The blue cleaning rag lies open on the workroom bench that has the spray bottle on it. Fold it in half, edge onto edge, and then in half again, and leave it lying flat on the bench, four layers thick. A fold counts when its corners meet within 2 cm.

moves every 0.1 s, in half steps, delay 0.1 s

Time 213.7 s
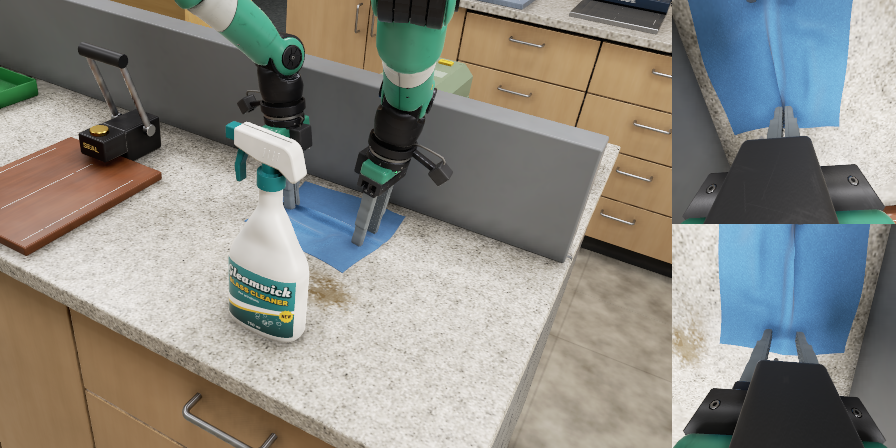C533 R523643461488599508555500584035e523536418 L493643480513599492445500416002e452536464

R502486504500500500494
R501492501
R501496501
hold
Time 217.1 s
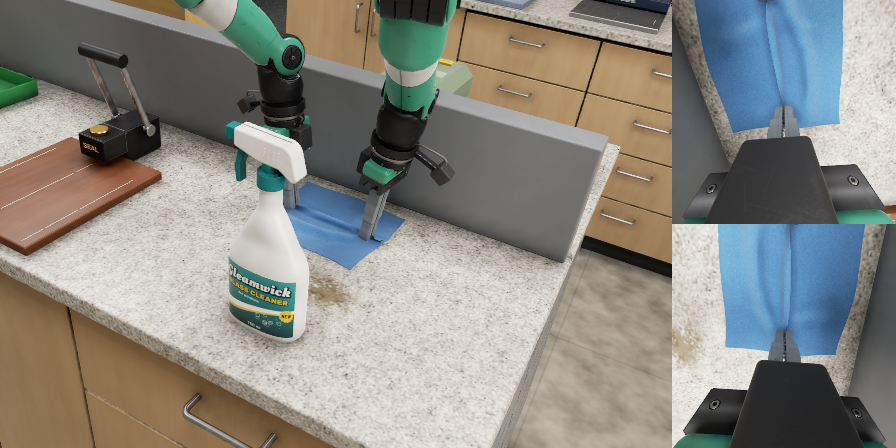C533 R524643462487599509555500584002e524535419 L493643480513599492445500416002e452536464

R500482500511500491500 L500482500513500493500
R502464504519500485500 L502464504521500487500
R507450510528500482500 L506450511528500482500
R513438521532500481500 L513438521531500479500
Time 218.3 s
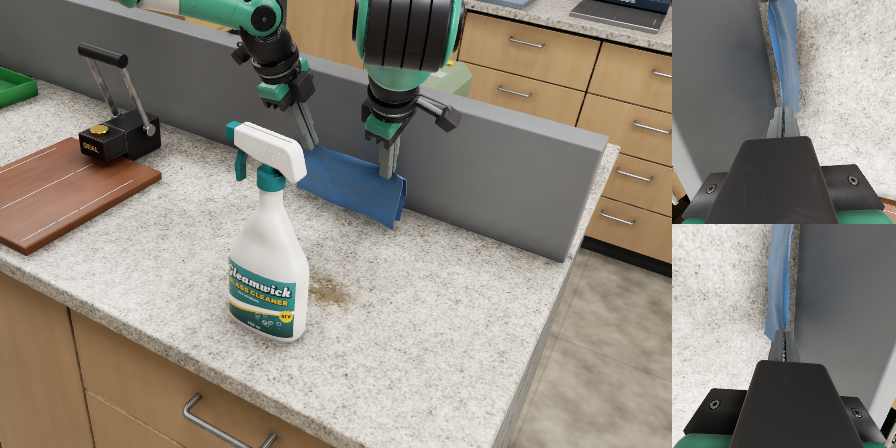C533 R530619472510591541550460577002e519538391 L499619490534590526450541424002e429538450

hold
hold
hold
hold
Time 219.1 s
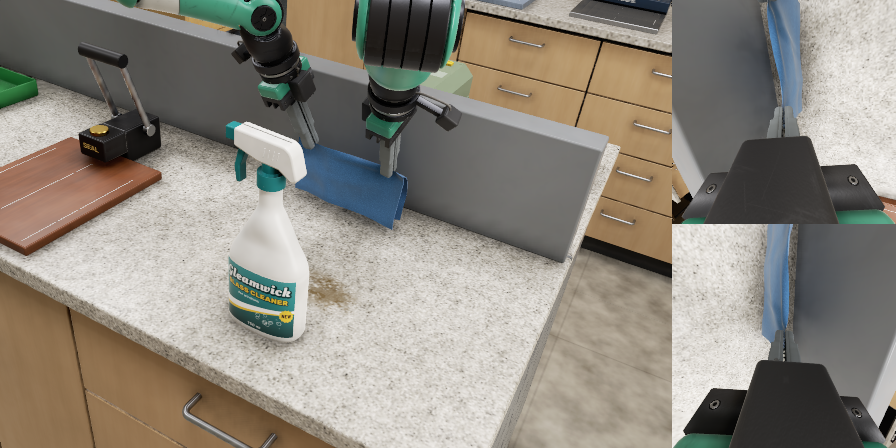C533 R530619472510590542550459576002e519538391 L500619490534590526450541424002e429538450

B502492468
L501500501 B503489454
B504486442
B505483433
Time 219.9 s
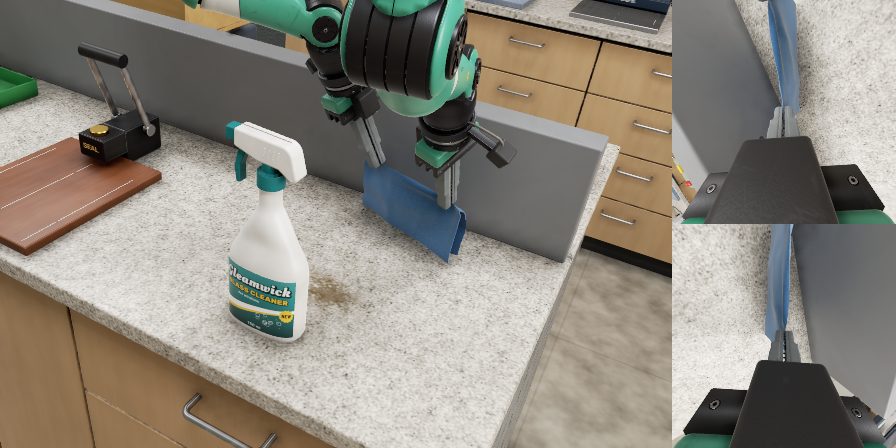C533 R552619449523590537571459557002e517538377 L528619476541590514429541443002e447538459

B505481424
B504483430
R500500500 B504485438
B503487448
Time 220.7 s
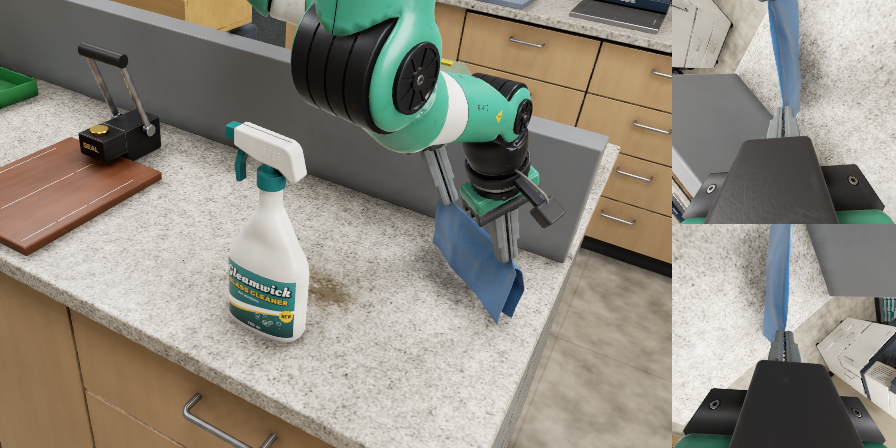C533 R566619420533590528585459533002e509538361 L552619453543590501415541467002e470538462

hold
hold
hold
hold
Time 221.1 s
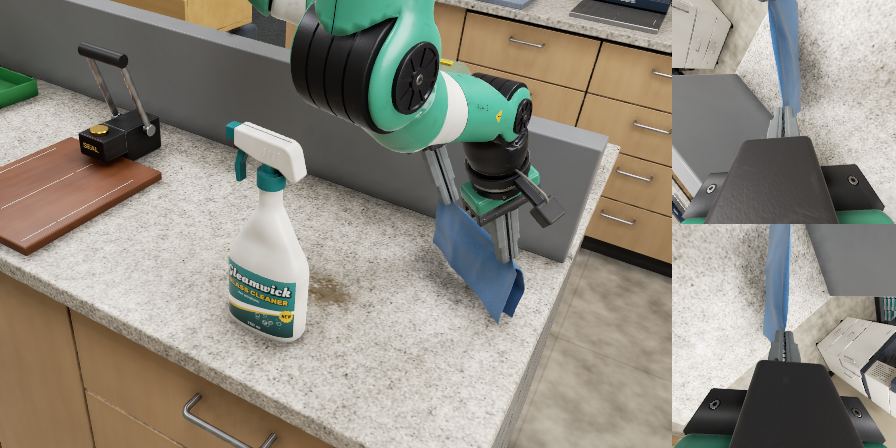C533 R566619420533590528585459533002e509538361 L552619453543590501415541467002e470538462

hold
R484508493501500496500 L487508496503500494500
R469516487504500493500 L471518489503500489500
R446524479505500491500 L451526482505502486500
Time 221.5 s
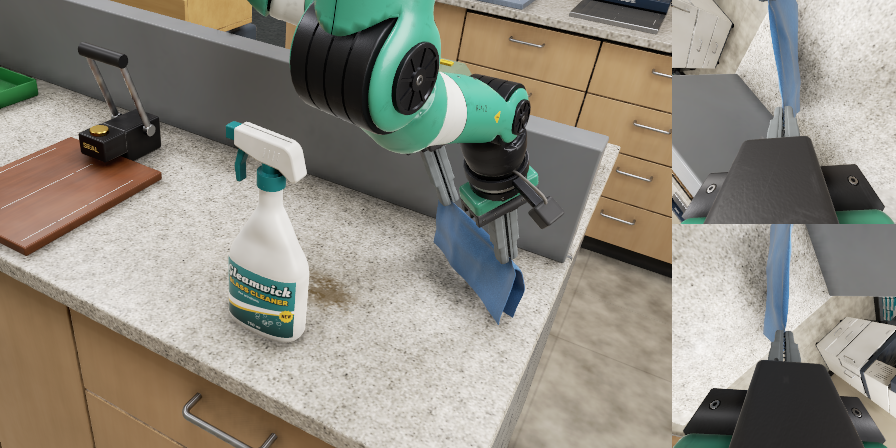C533 R565619420534590528584457533002e509538361 L551620453544590502416543468002e470538462

R436528475504500493500 L444528477504502487500
R431534474503500494500 L440532476504502487500
R433540472503500494500 L437538476503500489500
R437548476504500493500 L437546476504500490500
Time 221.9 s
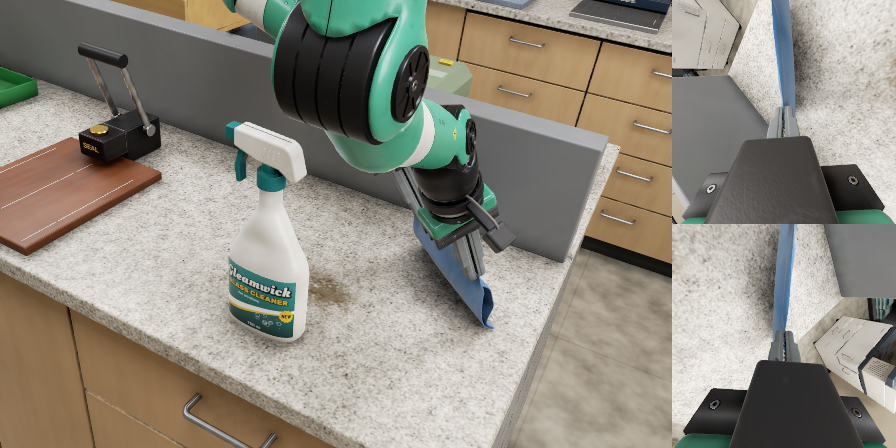C533 R554625416538587530582453532002e506537353 L541625449552586504419550469002e464536466

R441554478504500493500 L443552476503500491500
R447558480 L448558479501500493500
R454560481 L454560481
R461554486499502504500 L461554486499500501500
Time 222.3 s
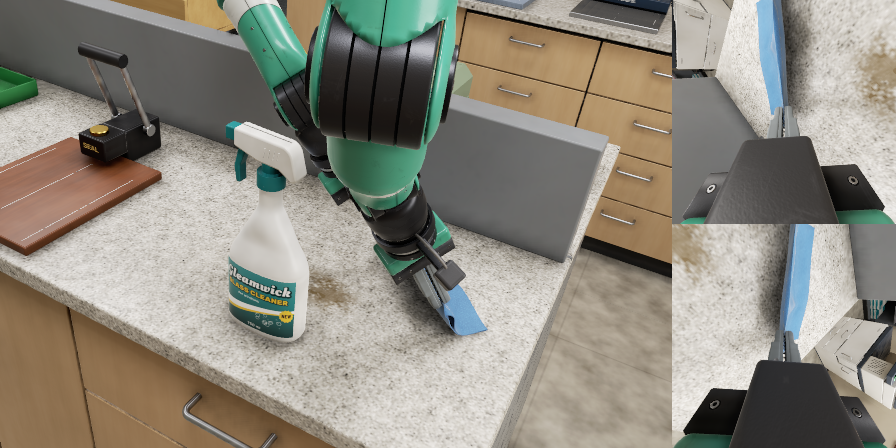C533 R544634412542585532580449531002e511536351 L531634445557582506422556471002e468537471

R470542488497500509510 L470542488496500507510
R483524495
R496508499499500504514 L496508499497498506516
R503498503 L504498501500498503500
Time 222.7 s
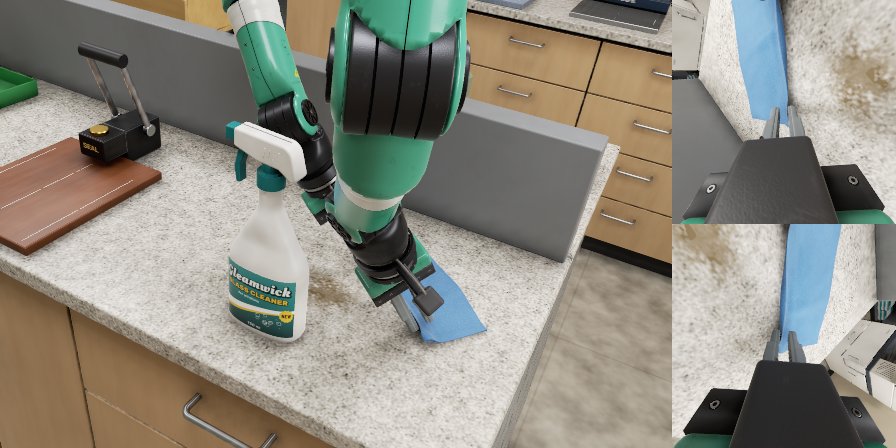C533 R539640410539586531582451532019e513537355 L527640443555584504421553470019e474538468

R504494501 L504494501
R494492497 L494492497
R487486496499500501503 L486486495500500500504
R484480493499502504500 L480480495502500504500
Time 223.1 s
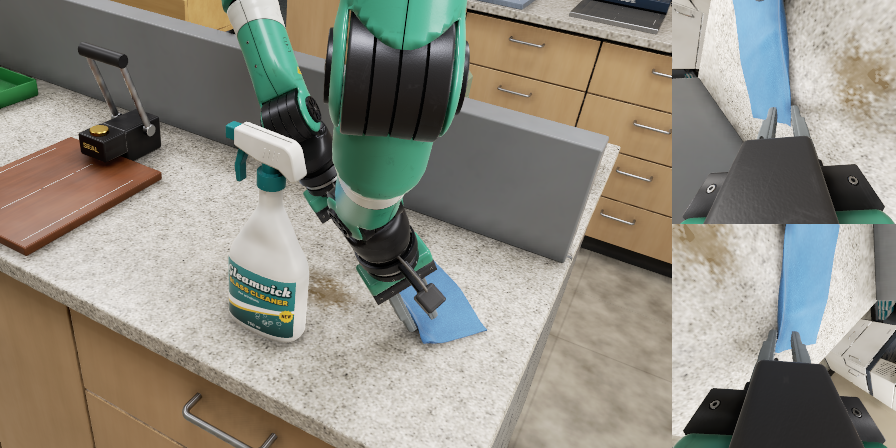C533 R539639410539587531582452531024e513537355 L527639443554584505421553469024e473537469

R487476493496502507500 L483476498502498510500
R491480495492504512500 L486484500503496520500
R494488500488504516503 L490498502504494528503
R497498511486504520500 L497510494500494535500
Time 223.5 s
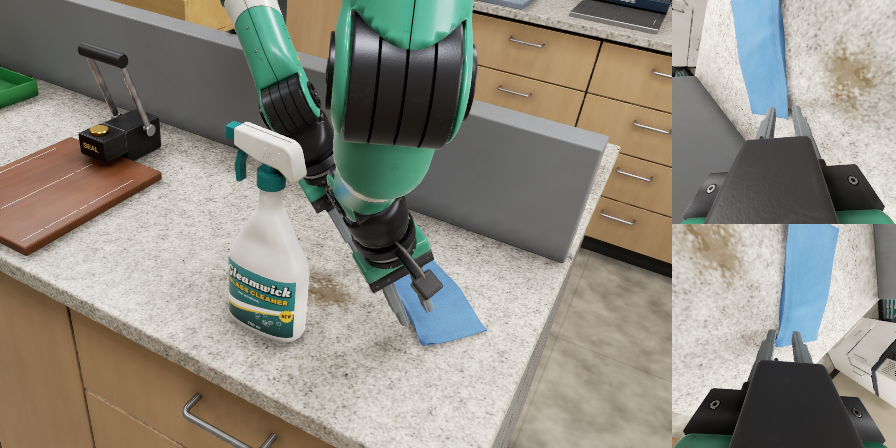C533 R537636409535589528584457532027e514536350 L524636443548588507417547469027e471537473

R501506523488502524500 L507514487494496538500
R508508535489500529500 L523510478485500536500
R515506545495498531503 L539502473477504530500
R524498553502496530500 L557492474472506521500
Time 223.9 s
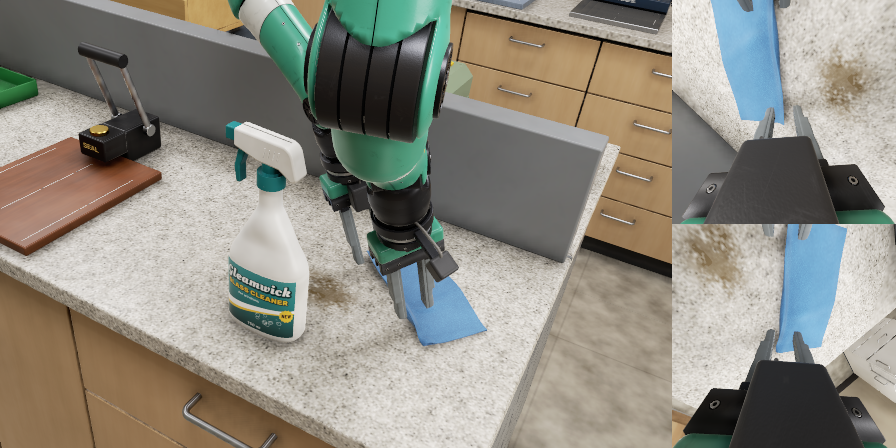C533 R538637413522595520590472533030e511537355 L525638441527596503410527466027e472538466

R531490554508496527500 L567484478471506511503
R534486549512496519500 L568480487473506502500
R531486540512496514500 L559480493477506498500
R519490524 L538488498
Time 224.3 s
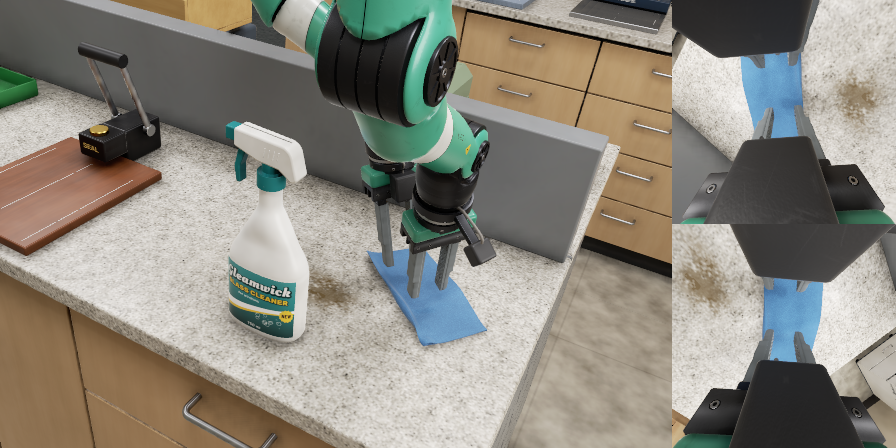C533 R543635422507597525593485534030e513538365 L536635437521597486407515465030e477538461

R509496511504498504500 L517494500
hold
hold
hold
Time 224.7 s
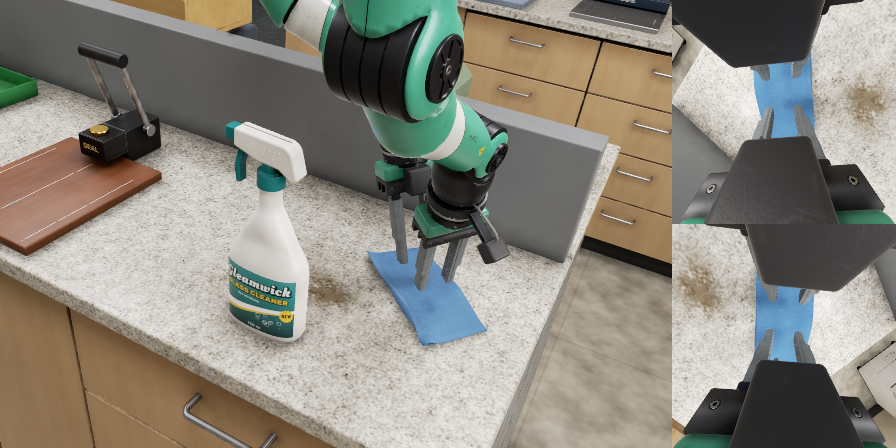C533 R545634424504596528593486535030e514538367 L540634437521596482407514466030e480538460

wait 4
B500499504
B500497510
B500494517
B500491524
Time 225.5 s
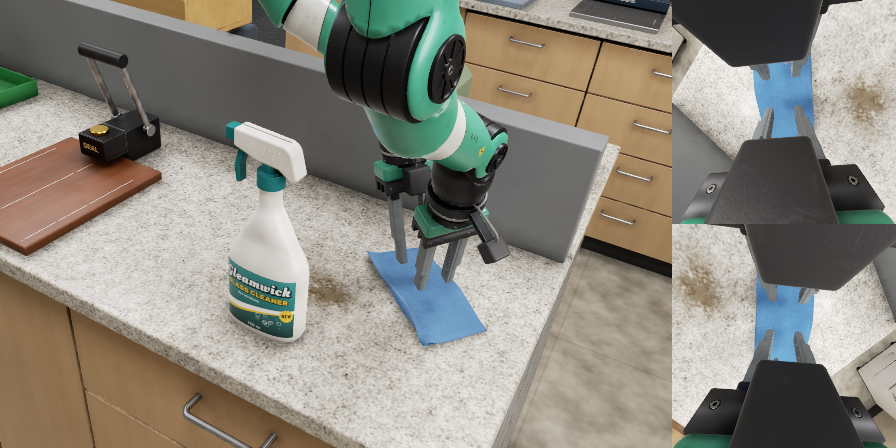C533 R545634424503596528592486536030e516538367 L539634437521596482408514464030e479538459

B501489532
B501487539
B501485545
B501482551
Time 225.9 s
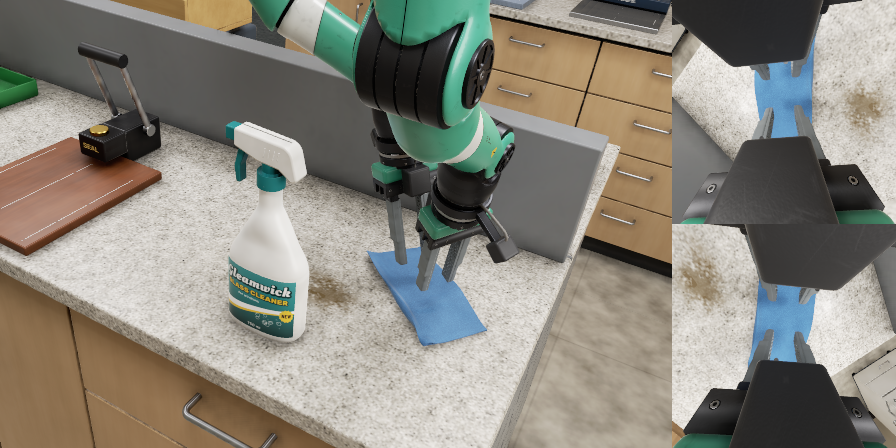C533 R545634425501596528589486543030e520538365 L539634437523596484411514457030e477538454

B501480558
B502478564
B502477568
B502475573
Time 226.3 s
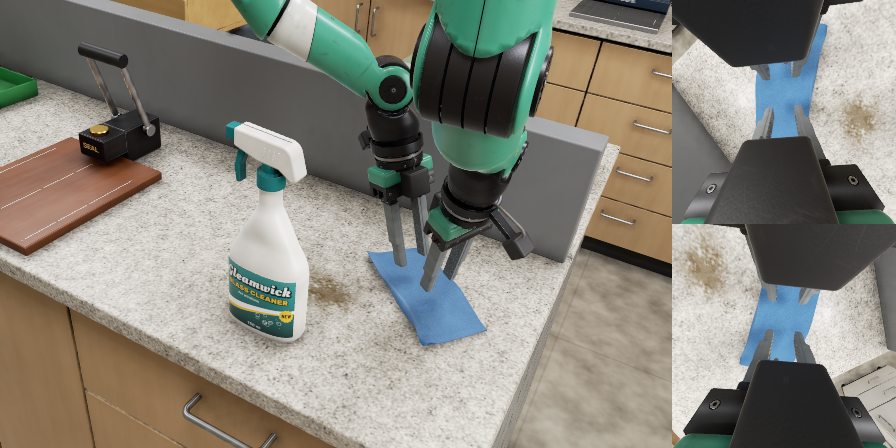C533 R546634425497596528581486557030e531538362 L538634436525596488419514444030e474538444

B502474577
B503472581
B503471584
B503471587
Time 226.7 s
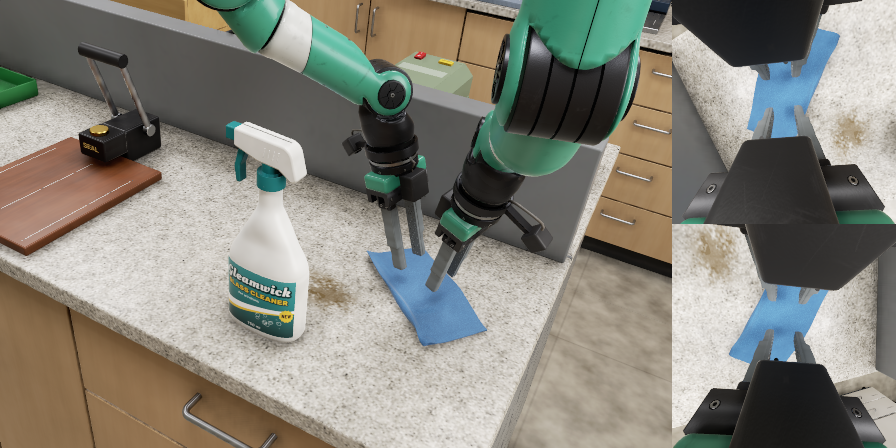C533 R548634426491596527567486573030e546538362 L537634435527596493433514427030e473538429

B503470588
B503470590
B503469590
B503469591
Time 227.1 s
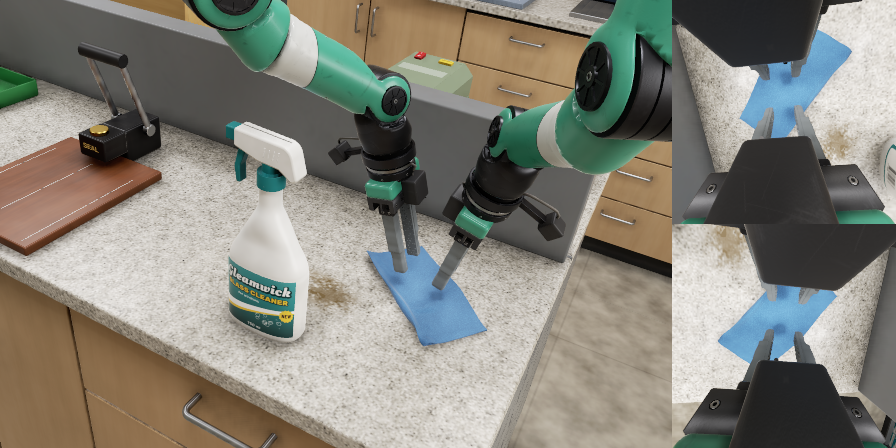C533 R549634428485596524547486587030e563538365 L537634434528596500453514413030e476538412

B503469590
B503470589
B503470587
B503471585
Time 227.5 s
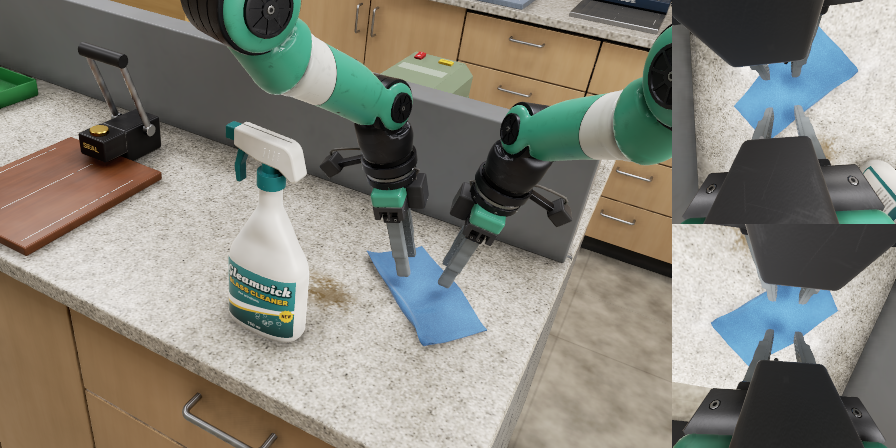C533 R550634429479596519523486596030e580538372 L536634433527596507476514404030e483538396

B503472582
B503473579
B502474575
B502476570
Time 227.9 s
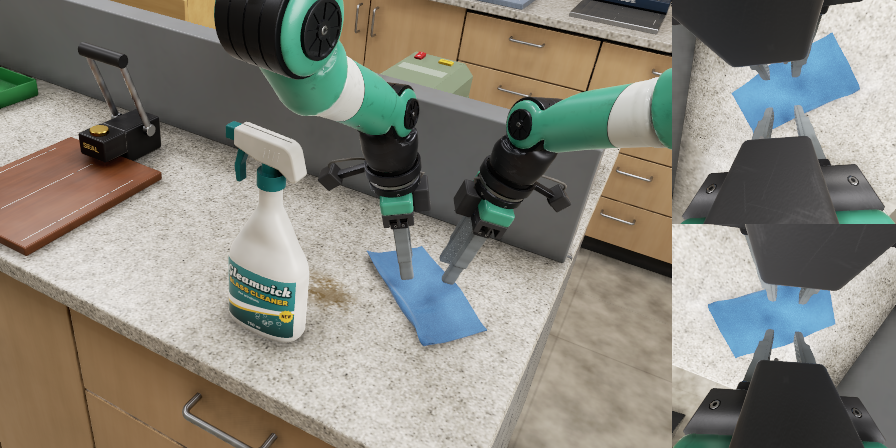C533 R550634432475596513498486599030e595538386 L536634431524596514502514401030e496538381

B502478565
B502480560
B501482554
B501484547
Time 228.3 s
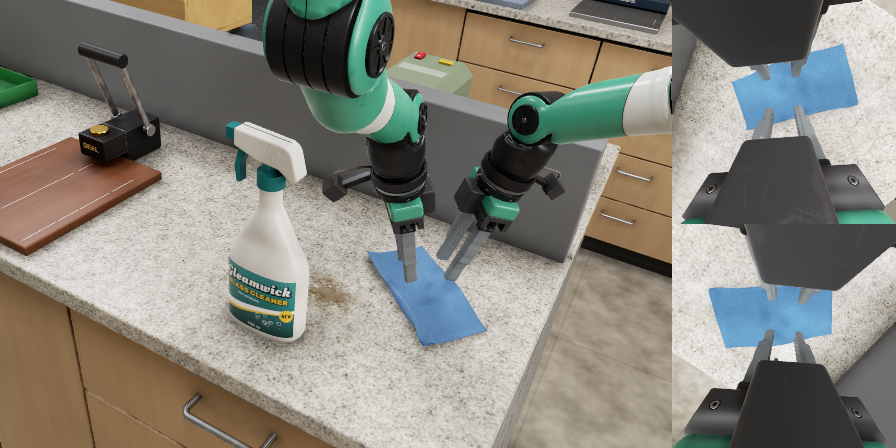C533 R550634433473596509482486597030e601538393 L536634430522596518518514403030e503538375

B501486541
B501488534
B500490528
B500493520
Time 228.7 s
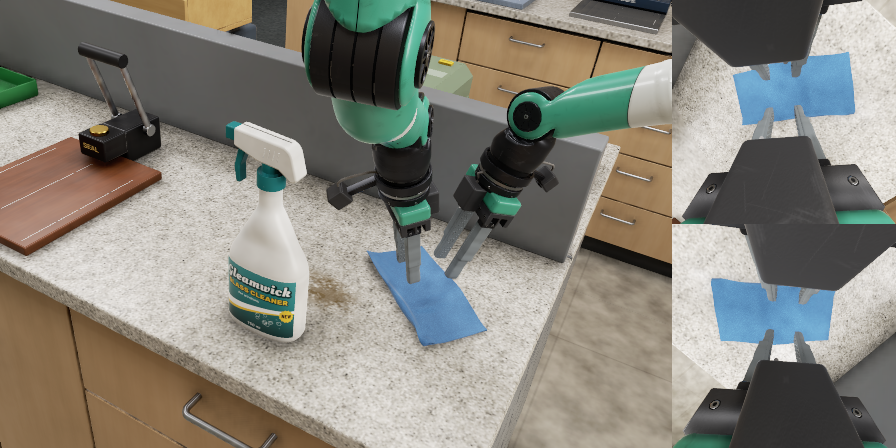C533 R550634434472596505469486594030e605538402 L536634430519596520530514406030e512538370

B500496513
hold
hold
hold
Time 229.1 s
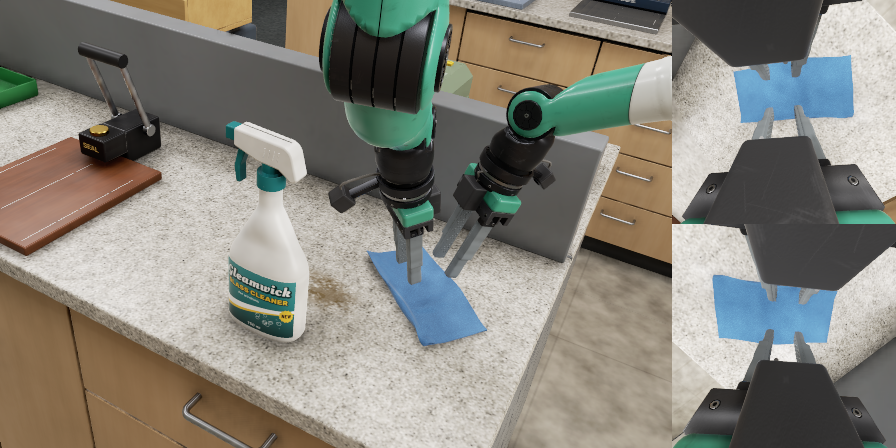C533 R549634434472596504466486593030e606538403 L536634429518596521533514407030e513538370

R496516499489498495500 L500518500489498495500
R493532496479496491500 L500532497479496491500
R490540499476496491500 L500540500476496491500
R494536497483496495500 L500536500484496493500
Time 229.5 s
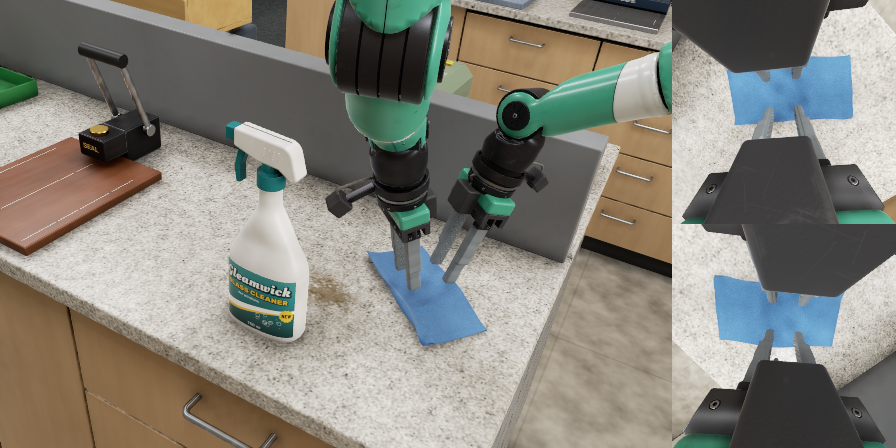C533 R549638434475597497465494593030e602538406 L536638429521597514535506407030e514538374

R500528497491498497500 L500528497491498497500
R500520500 L499520499
R500512500 L499514499
R500508500
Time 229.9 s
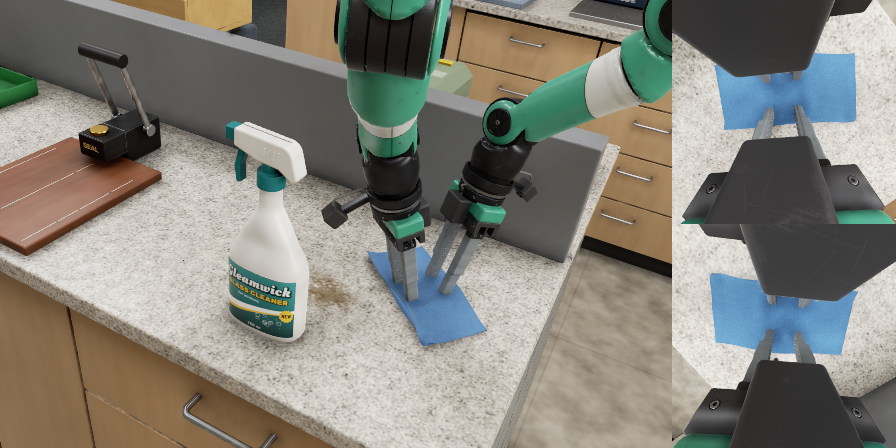C533 R548643434477597491463500593030e593536414 L536643429523597509536500407030e515537384

hold
L501504499
hold
R500504500500500500490 L500504500500500500490
R500504500500500500490 L500504500500500500490
R500504500500500500490 L500504500500500500490
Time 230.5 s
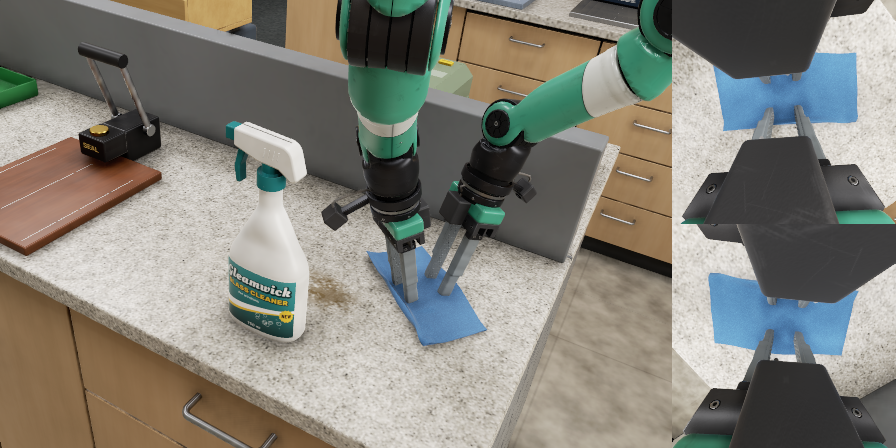C533 R548643434477597491464500593030e592536415 L536643429523597509536500407030e515536385

hold
hold
hold
R503504497500500500493 L501504496500500500492
hold
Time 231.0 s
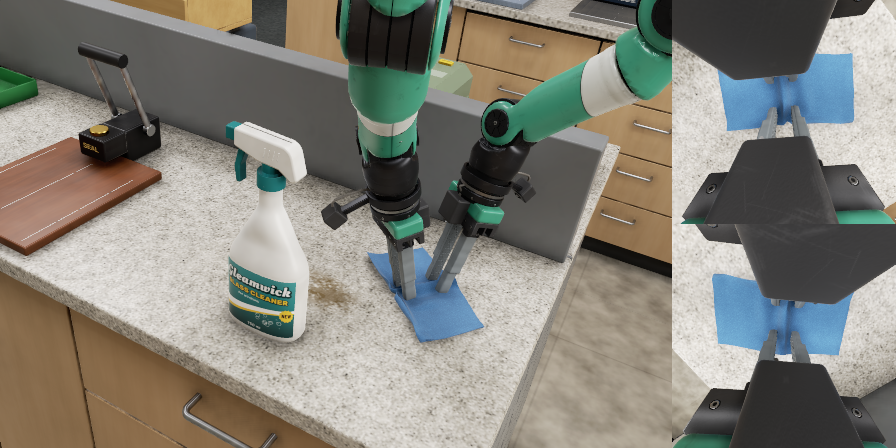C533 R548643434477597491464500593020e592536415 L536643429523597509536500407020e515536386

hold
L501504496500500500504
L500504497
hold
R503504497501500499494 L500504497500500500495
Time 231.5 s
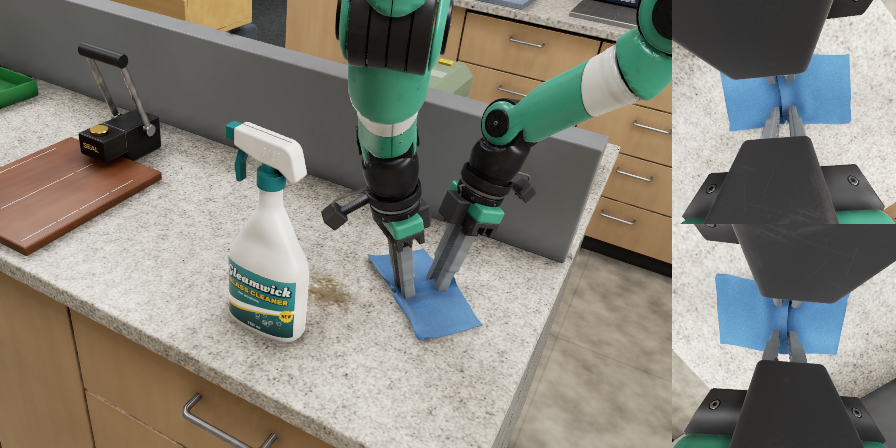C533 R548643434476597491464500593013e592536415 L536643429523597509536500407013e515536385

hold
hold
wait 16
L501504496500500500495
hold
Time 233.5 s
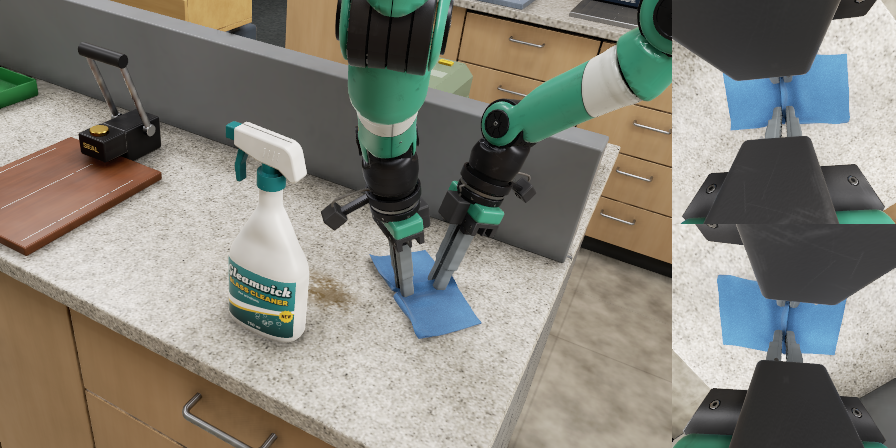C533 R548643434477597491464500593006e592536415 L536643429523597509536500407006e515536385

hold
L500504497
hold
hold
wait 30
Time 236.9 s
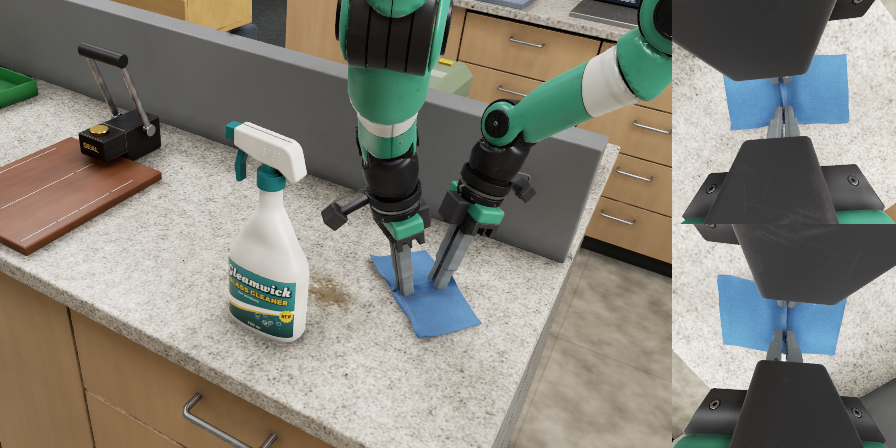C533 R548643434477597491464500593006e592536415 L537643429523597509536501407002e515536385

hold
R501492499504500501500 L499492499506500503500
R501476501511500505500 L499476501511500505500
R499458507520500508495 L497458506520500508500
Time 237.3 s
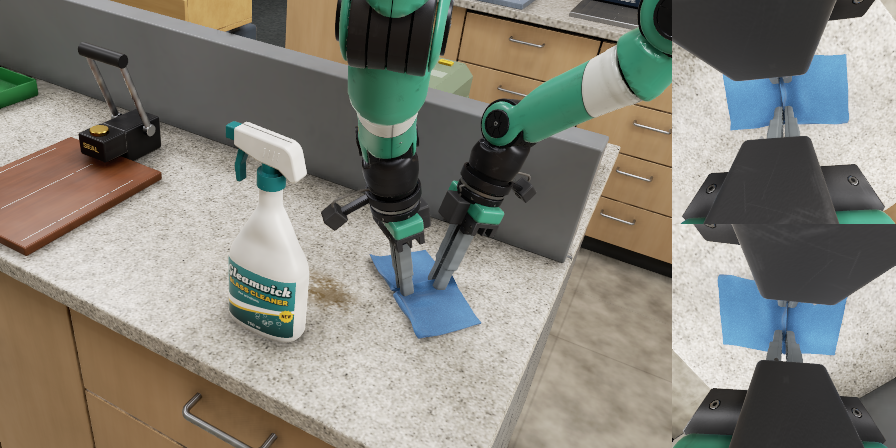C533 R548643434477597492464499593005e593536414 L536643429523597510536501407002e515537384

R496442516527500509500 L493442513526498511500
R491434527530500512500 L488434524530498512500
R488430533531500513500 L485430533531498513500
R486430539530500512500 L484430540530500512500
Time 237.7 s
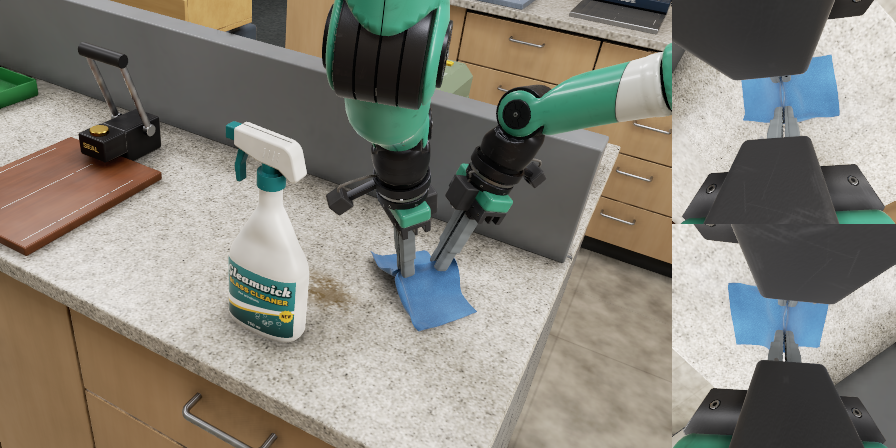C533 R547633437471595507464482592003e607538403 L535633432517595525536518408002e512538367

R486432539529500511500 L484432540527500512500
R487440537523500508500 L484440534521500509500
R490452531516500507500 L488450530516500507500
R494470521510500504500 L491470519510500504500
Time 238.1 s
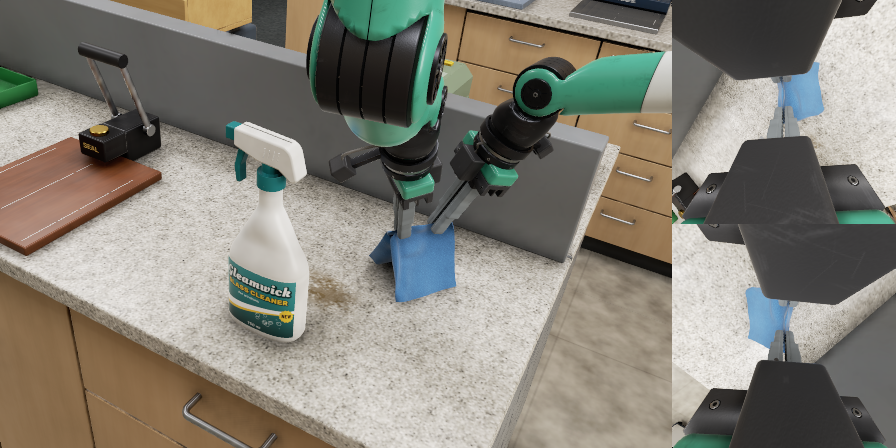C533 R545621443465591521465466588003e612538399 L533621438511591539534533412002e511538362

hold
hold
hold
hold
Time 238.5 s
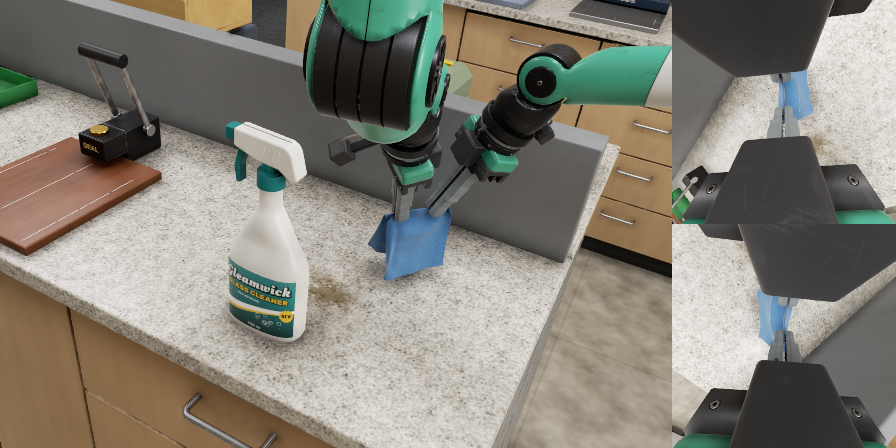C533 R544618445464590524466463587003e612538399 L532618440510590542534537413002e510538361

hold
hold
hold
hold
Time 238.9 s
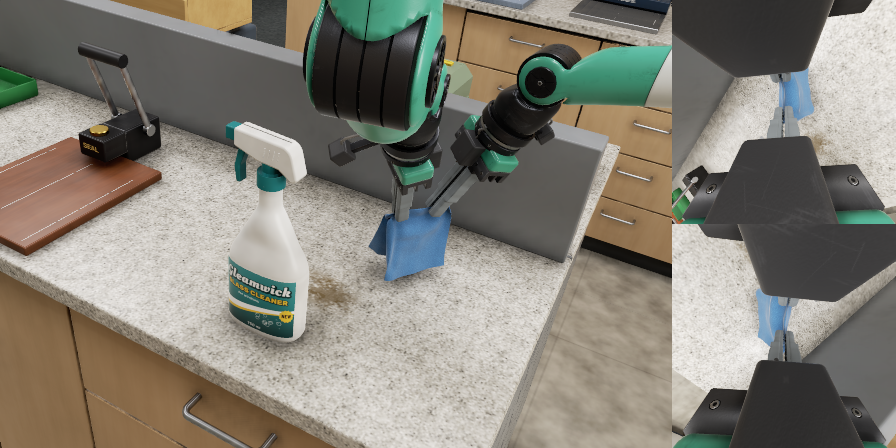C533 R544619445464590524466463587003e612538399 L532618440510590542534537413002e510538361

R507510487507502501500 L504510487506498503500
R512518473513502504500 L511520471511498505500
R518526451516502507500 L518528451516500507500
R524530440514500505500 L524530440514502505500
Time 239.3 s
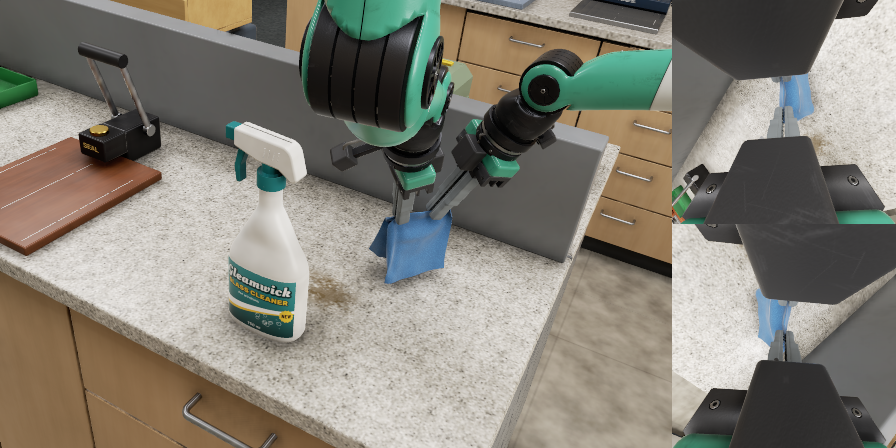C533 R544620443463589527467460586003e614538398 L533620439508589545534539415002e509538360

R525534436513500507500 L524536434513502504500
R526542434511500505500 L525542433511500503500
R525550438510500504500 L525548438511500503500
R524556443509498503500 L522554441509500503500
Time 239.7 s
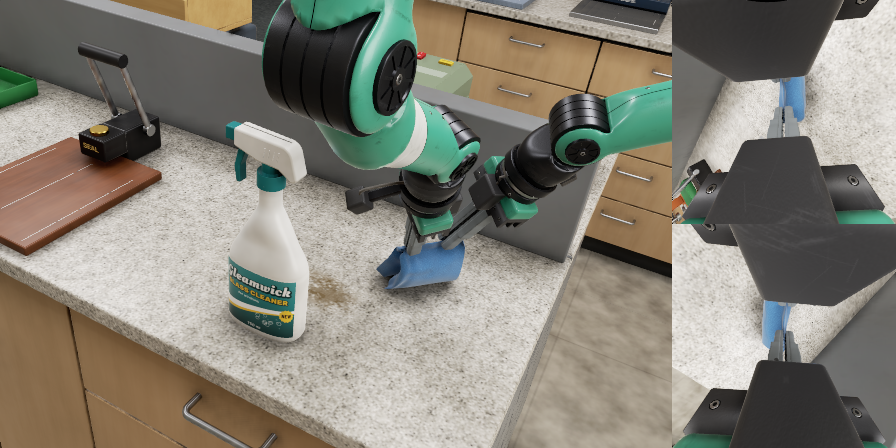C533 R549626432460585535469451582003e621537401 L537627427505585553532549419002e502537358

R520558450506498503500 L518560449506500503500
R519560454504500501500 L519560454504500501500
R516552463501500501500 L514554461
R512540470501500501510 L512540470501502501510
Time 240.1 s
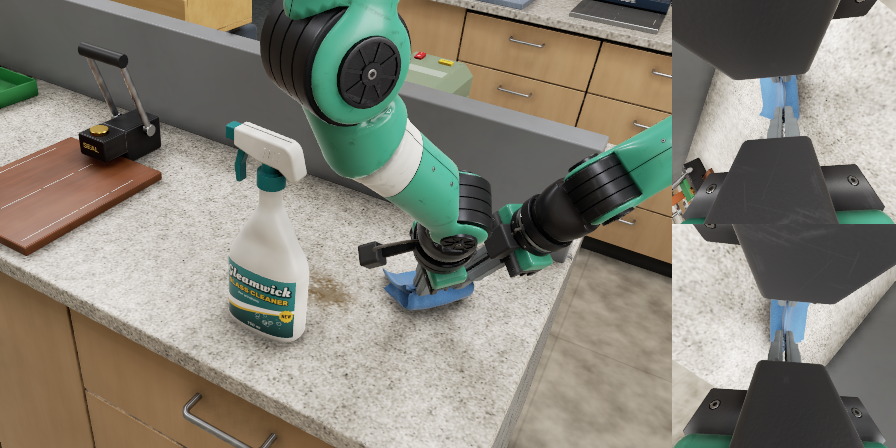C533 R552635424459583538469448579003e617537404 L540635419504582556532552421002e504537364

R507522484
R501508499500500500517 L500508497499500501518
R497498506 L499498504
R499494504 L499496504
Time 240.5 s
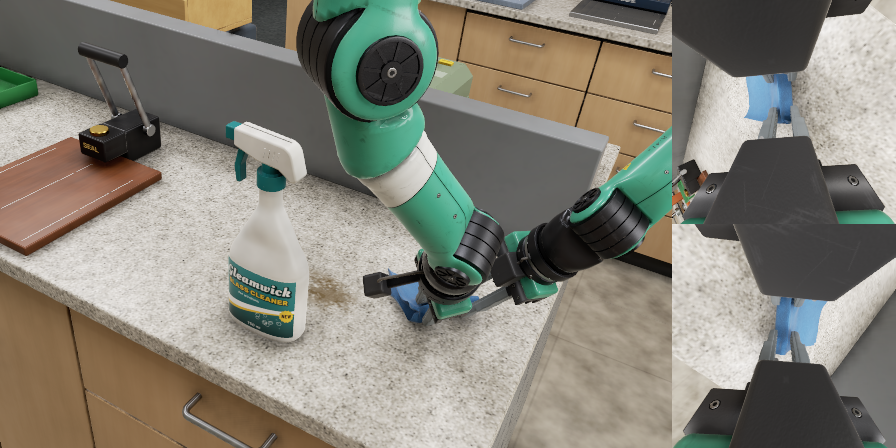C533 R553640420458582539470447579020e611538404 L542640416504582557531553421020e509538367

R503492494 L503490494
R505486486499500499512 L505486486499500499510
R507476484496500496500 L505476483494500497500
R507468490490500493513 L502472486484500496514
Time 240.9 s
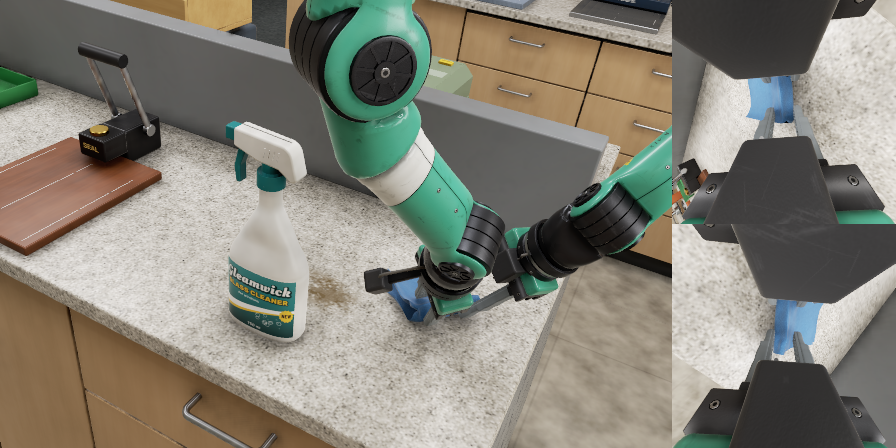C533 R554639420458582539470447579032e613538405 L542639415504582557531553421030e507538367

R504474507483502486500 L494474500476500496500
R501484523475504482513 L485482516469498495513
R494494536473506480500 L478492532467498497500
R494500541471504481510 L476500537467498497511
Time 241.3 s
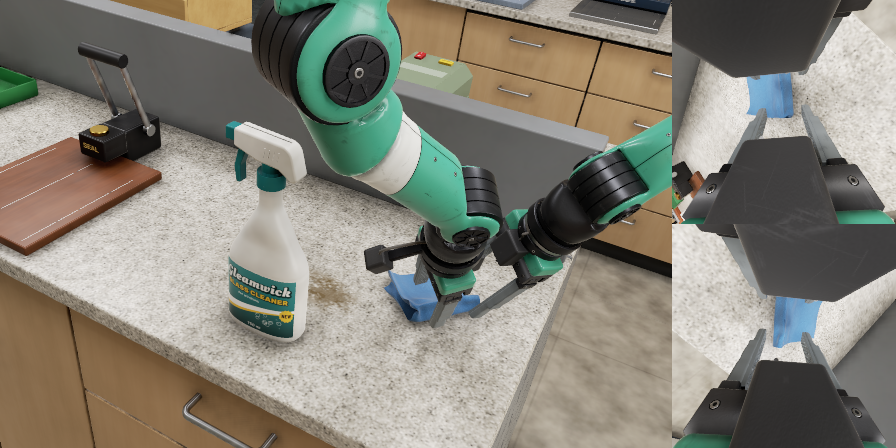C533 R555634420465588532467457584058e620537404 L541635414505589546533542415057e502537362

R491506541471502481500 L477506539467500497500
R493514537470502480500 L477514536466500495500
R495528528470502482500 L482526525467500494500
R498538517473500485500 L488538516470500494500
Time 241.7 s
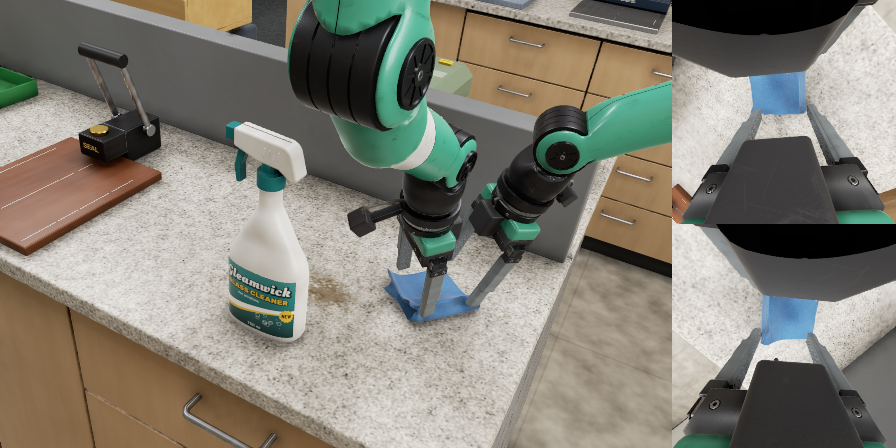C533 R553635427476596516466476591068e613538401 L537635421507596527535523409068e509538363

R499542507477500489500 L495542506476500494500
R500536503484500493503 L497536503483500495503
R500522500490500496500 L500522500
hold
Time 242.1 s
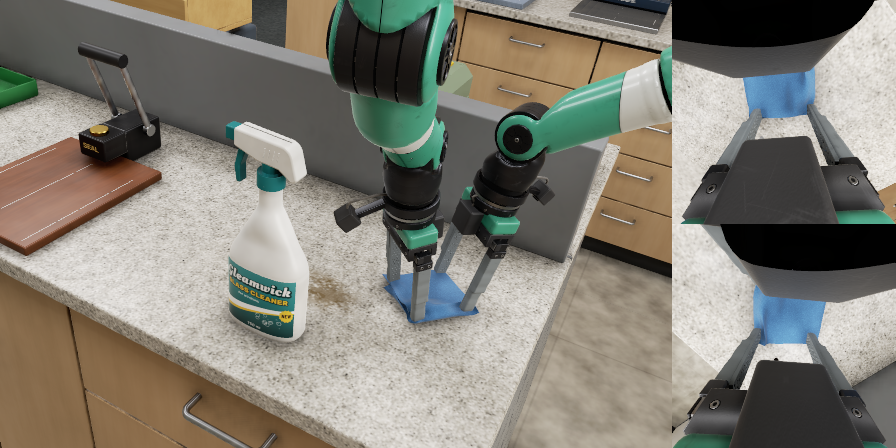C533 R553642430483599502465492593068e600538406 L536642423511599512535507407068e515538375

R503506497 L500504497500500500497
R503504497501500499497 L500504497500500500500
hold
hold
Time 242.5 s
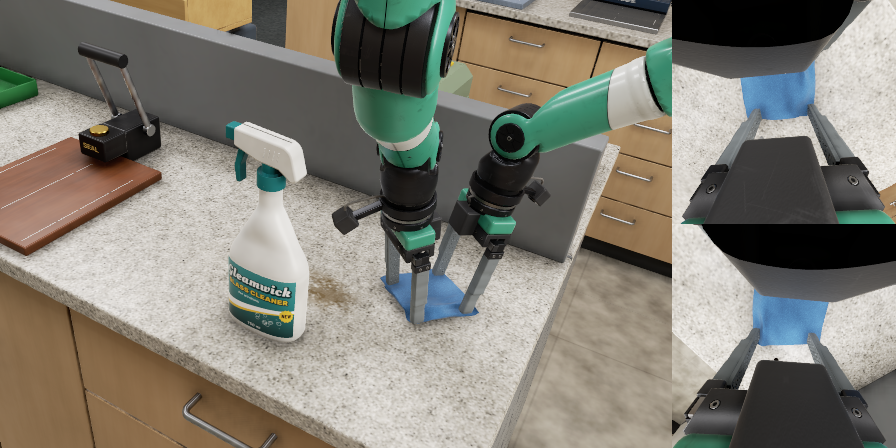C533 R553643430484599499465495593071e598537408 L536643423512599510536505407068e515538377

hold
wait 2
R503492500506500503500 L501490499507500504503
R504478498511500505503 L501478499513500507500
R506462497520500508500 L500462494520500508500
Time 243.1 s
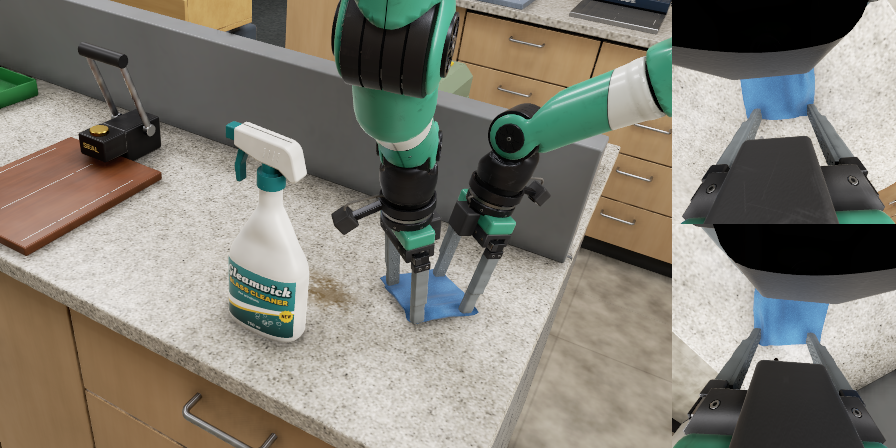C533 R553642430484599500465495593068e599538408 L536642423512599510536505407068e515538376

R507450496524500512504 L498450493526502508500
R513440495526498519500 L493438487530502503500
R520434494525498523500 L490432482534504499500
R524432492519496524500 L487432479531504496500
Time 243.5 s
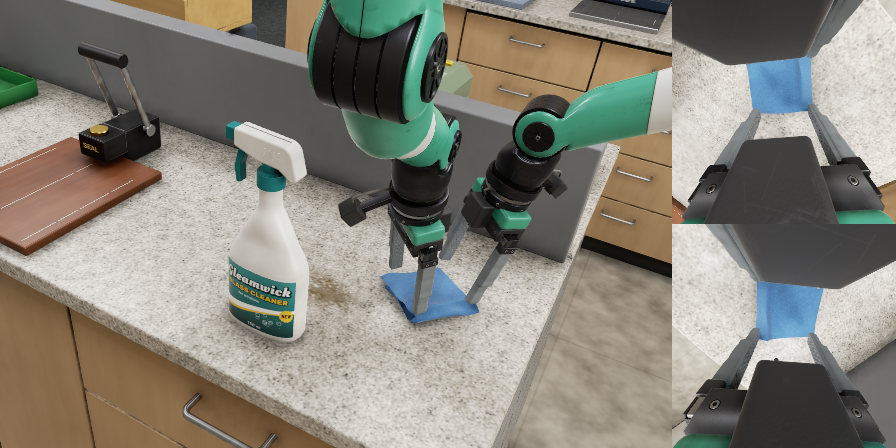C533 R554635429478597512465481592072e611538401 L535635422508597523534519408071e510538363

R520438494516496521500 L488438481527504495500
R514456497 L493458487
L497478494508500497500
R501494501503500503500
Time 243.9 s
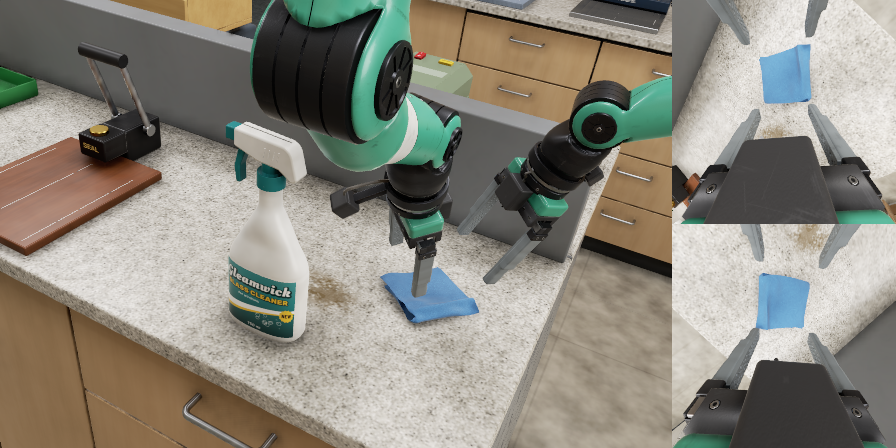C533 R558624428466592520466468589072e626535394 L533624418511592538533532411071e502535350

hold
hold
hold
R490510490497502494489
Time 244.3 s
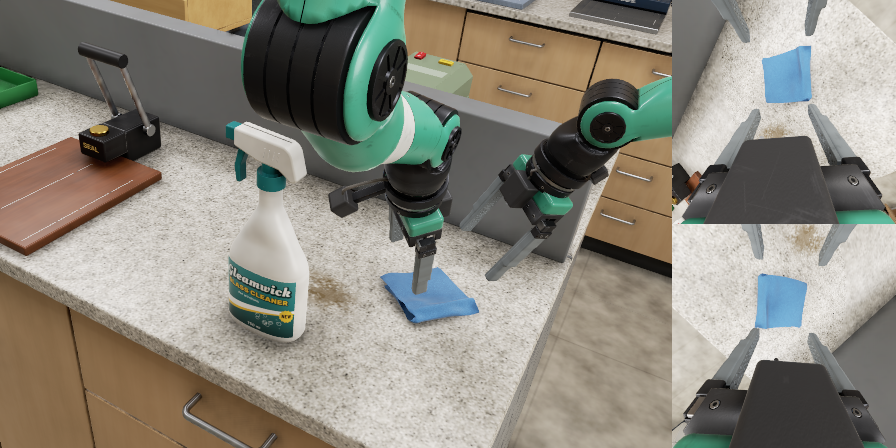C533 R558623428465591522467467588072e627535394 L533623418512591539534533412071e502535349

R480522481495502487472
R467536471492504482500
R462544467491504478483
R467552468487504476500
